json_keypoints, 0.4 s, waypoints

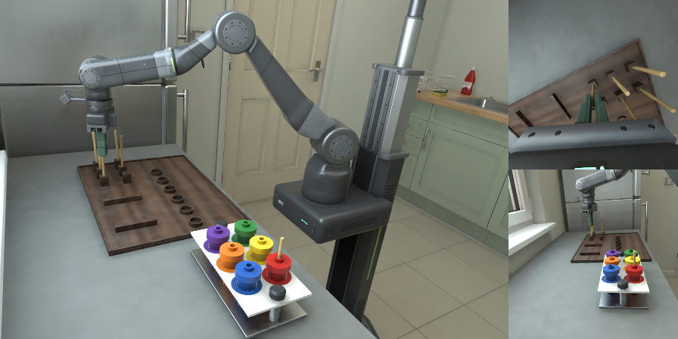R 674 -272 115, 0 0 -100, -36 -93 0, 6. Base. Camera 836 800 523, -49 -78 -39, -86 50 9
{"arm": {"points": [674.2, -271.5, 234.7, 678.7, -259.5, 114.7, 669.3, -284.0, 114.7]}, "base": [0.0, 0.0, 0.000]}

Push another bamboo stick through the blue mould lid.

{"arm": {"points": [674.9, -271.5, 247.6, 678.3, -262.5, 127.6, 671.1, -281.2, 127.7]}, "base": [0.1, -0.1, 0.000]}
